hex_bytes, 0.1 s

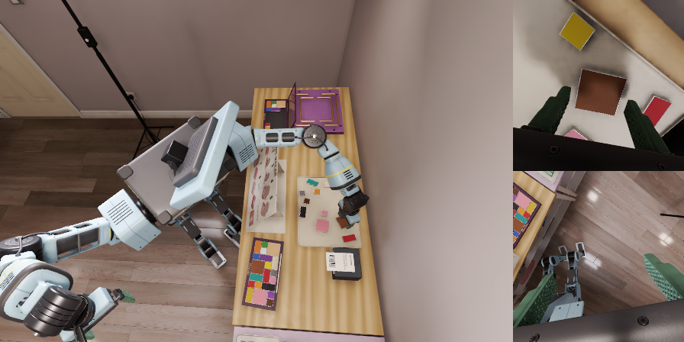R -438 780 42, 0 100 0, -73 0 -69, 110. L 322 1272 470, 0 100 0, 33 0 -95, 68. Base. Camera 1310, -6 86 51, 100 7 0

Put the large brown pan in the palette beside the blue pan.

80080080080080080000080280183F80080080060A800800800
